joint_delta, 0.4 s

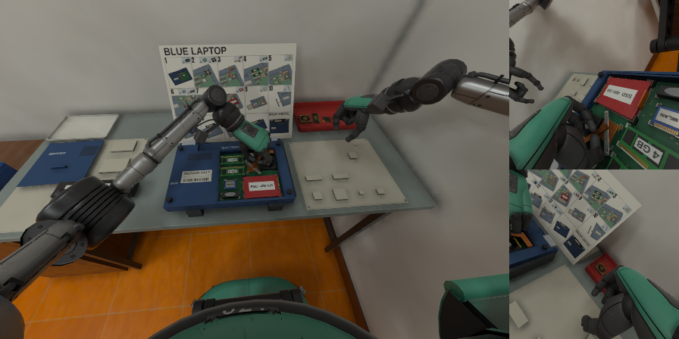R joints 105 82 -103 114 78 -48 18, 505 -307 104, 1 0 -100, 94 33 1, 21, tips 14 22 124, 15 72 125, 7 44 74, -10 40 66, -22 39 59. L joints 59 11 -50 71 85 -86 -77, 482 -60 19, 0 -15 -99, 49 86 -13, 0, tips 18 -35 106, 19 -55 108, 7 -45 63, -10 -43 56, -22 -42 51. Torso joints 235. Base. Head -6 46. Camera 137 -8 452, 59 -7 -80, -10 -100 1

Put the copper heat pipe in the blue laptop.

R500499500500500500500501t500501500i500500501m499500501r500499499l500500500 L500499499498500500498507t500506501i500496501m500500500r500500500l501501500 B500500500
